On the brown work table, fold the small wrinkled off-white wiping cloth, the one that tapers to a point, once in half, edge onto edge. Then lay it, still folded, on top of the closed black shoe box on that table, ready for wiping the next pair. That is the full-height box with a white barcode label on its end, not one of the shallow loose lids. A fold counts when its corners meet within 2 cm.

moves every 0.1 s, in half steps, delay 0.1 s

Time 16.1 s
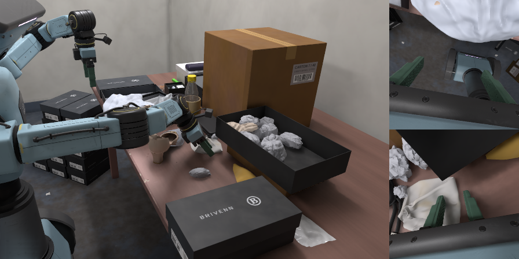C527 R519650496558581509515500401035e462590422 L405600535500600500543500410110e346568575

R498506504
R497506505
R498506510
R497506512
R495506511
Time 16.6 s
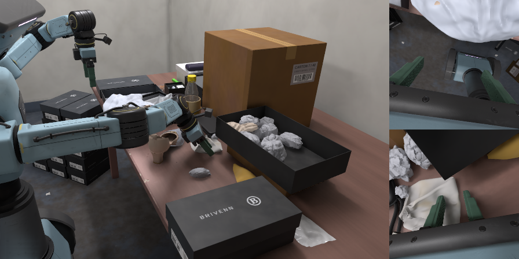C527 R519650497558581508515500401035e462591424 L405600535500600500543500410110e346568575

R497506507
hold
hold
R497506501
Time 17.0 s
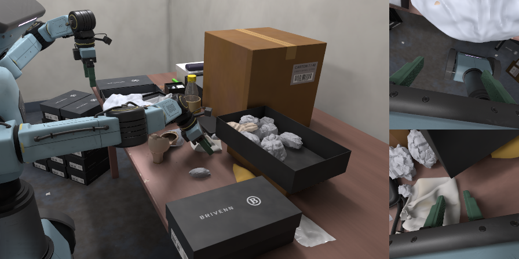C527 R518650499558581508515500401035e461591425 L405600535500600500543500410110e346568575

hold
R500490496
R503460484
R505450480
R502470490
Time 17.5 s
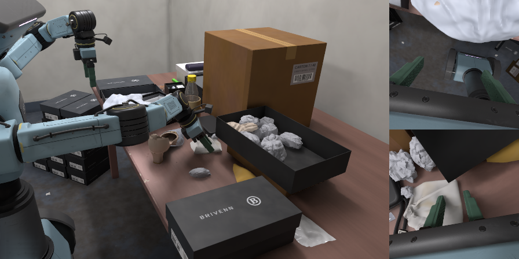C527 R519645497558581508515500401036e462589423 L405600535500600499543499410110e346568575

hold
hold
L500500500
R502504496501502498500
R502510490
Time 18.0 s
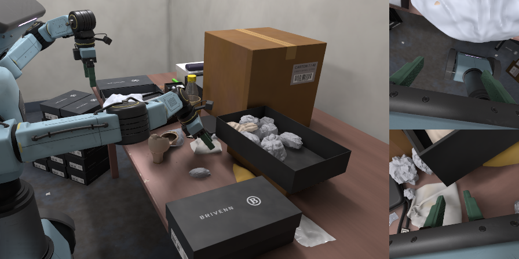C527 R519643496558581508515500401036e463586421 L405600535500600500543500410110e346568575

R502516490
R500518500
R498516508
R496514514
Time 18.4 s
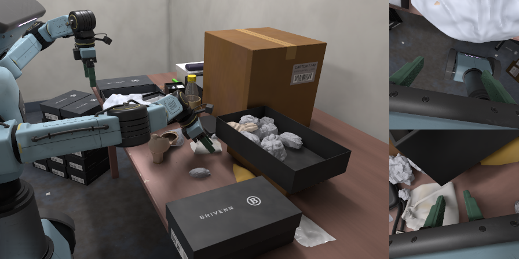C527 R519646495558581508514500401036e463588421 L405600535500600500543500410110e346568575

R495512515
R495510515
R497508512
R498508508
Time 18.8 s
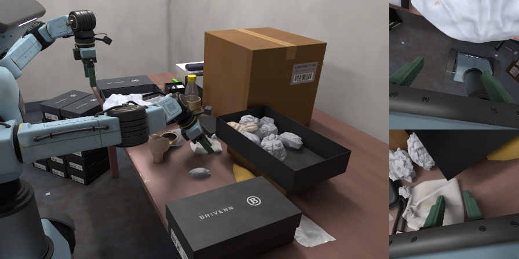C527 R518649498558581508514500401036e462590424 L405600535500600500543500410110e346568575

R500506504
hold
hold
hold
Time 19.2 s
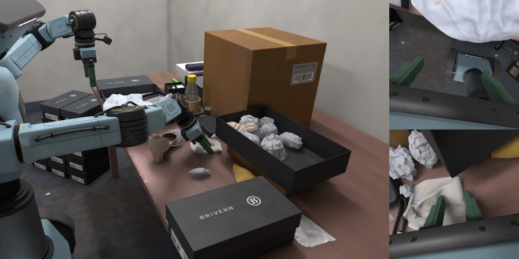C527 R518650499558581508514500401036e461591425 L405600535500600500543500410110e346568575

R500502500
R500506500
R500506500
R500506500500500500490
R498506504
R498506508500500500490
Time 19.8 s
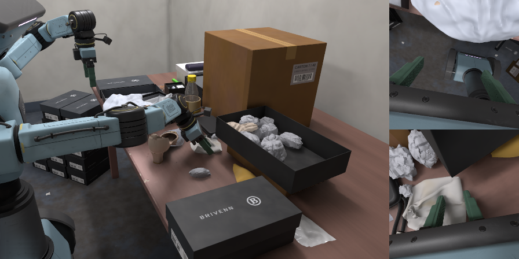C527 R518650499559581508514500401035e461591425 L405600535500600500543499410110e346568575

R497506512
R496506514
R499506513
R498506510499500502490
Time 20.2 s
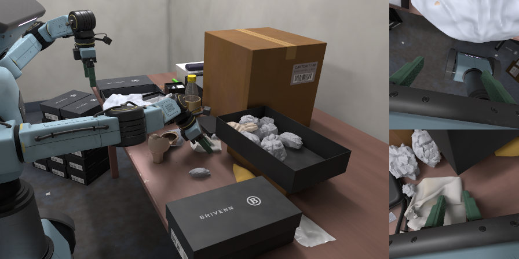C527 R518650501559580509514501401026e460592428 L405600535500600500543500410110e346568575

R497506505499500502490
R499506502499500502492
R500506500500500500492
R500508500500500500495
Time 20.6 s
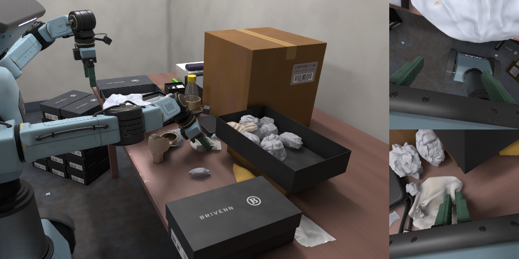C527 R518650503558581509514500401009e459592429 L405600535500600500543500410110e346568575

hold
R500506500
hold
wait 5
R494490499499500502500
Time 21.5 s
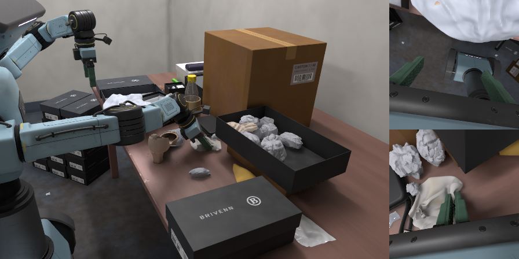C527 R518650503559580509514501401006e459592429 L405600535500600500543499410110e346568575

R487470499
R481444498499500502500
R475426497
R470414499
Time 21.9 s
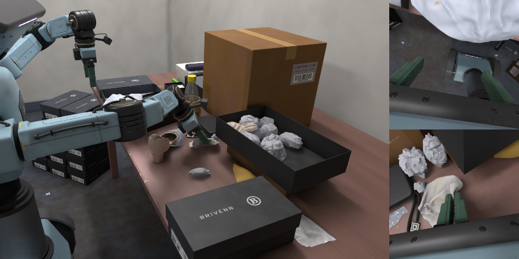C527 R514642503558581508514500401005e460588428 L405600535500600499543499410110e346568575

R467410496
R468408488
R474412475499500502500
R487424452499496502500
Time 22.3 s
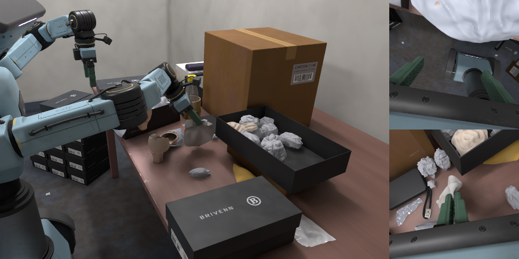C527 R507622501558581508514500401005e461576423 L405600535500600499543499410110e346568575

R500438432499494502500
R509450418500494500500
R511456413500492500500
R513458409499492502500
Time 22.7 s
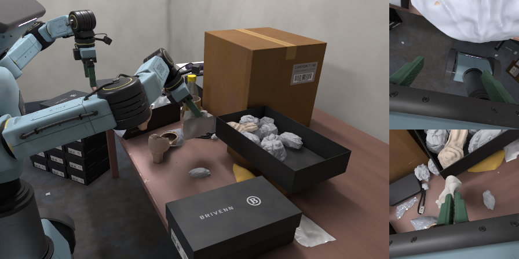C527 R507609486558581511519500402005e465568408 L405600535500600499543499410110e346568575

R515460410499494502500
R514460412500494500500e499480411
R514462412500494500500
R516468408499494502500
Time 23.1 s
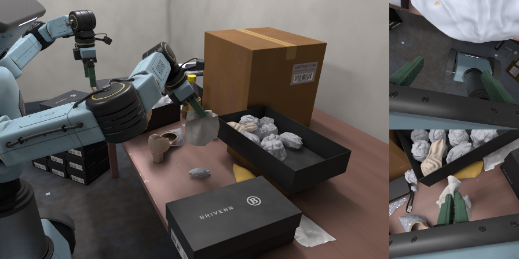C527 R510600466557581514524500403005e466564387 L405600535500600499543499410110e346568575

R519480405499494502500
R522492404500494500500
R522500404500494500500
R525504403
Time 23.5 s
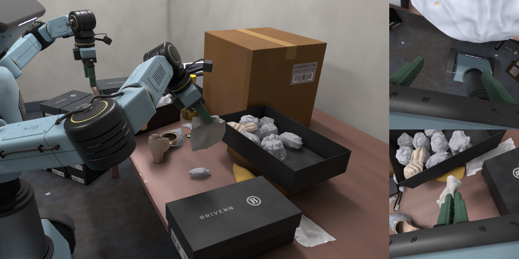C527 R514596445556581517529500404005e463565367 L405600535500600499543499410110e346568575

R524506405499496502500
R524506405500496500500
R525506403498496499500e467518432
R525506403498496499500e464518435
